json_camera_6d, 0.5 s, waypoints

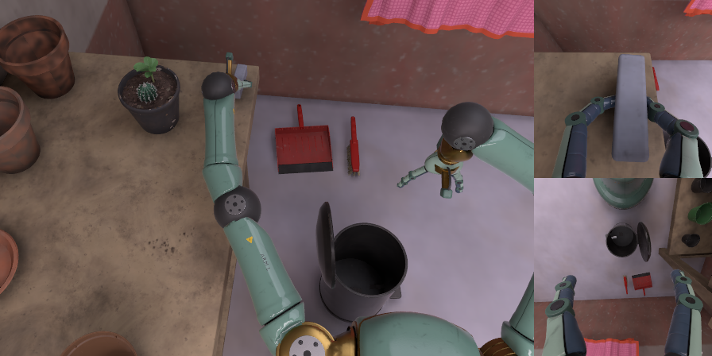R 282 14 784, 1 50 86, -99 -9 7, 83, tips 0 -50 96, 0 49 97. L -73 -229 1069, 14 -29 95, 98 15 -10, 18, tips 0 21 95, 0 -8 94. Camera 1716, -1 -50 -86
{"right": {"position": [0.282, 0.014, 0.784], "rotation": [-0.110, 0.859, -0.500, -0.994, -0.089, 0.066], "gripper": 0.083, "thumb": [0.000, -0.050, 0.096], "index": [0.000, 0.049, 0.097]}, "left": {"position": [-0.073, -0.229, 1.069], "rotation": [0.117, -0.943, -0.310, 0.983, 0.154, -0.097], "gripper": 0.018, "thumb": [0.000, 0.021, 0.095], "index": [0.000, -0.008, 0.094]}}

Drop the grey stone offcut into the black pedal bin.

{"right": {"position": [0.282, 0.015, 0.784], "rotation": [-0.110, 0.859, -0.500, -0.994, -0.089, 0.065], "gripper": 0.083, "thumb": [0.000, -0.049, 0.096], "index": [0.000, 0.049, 0.097]}, "left": {"position": [-0.072, -0.240, 1.049], "rotation": [0.117, -0.943, -0.310, 0.983, 0.154, -0.097], "gripper": 0.003, "thumb": [0.000, -0.013, 0.073], "index": [0.000, 0.029, 0.052]}}
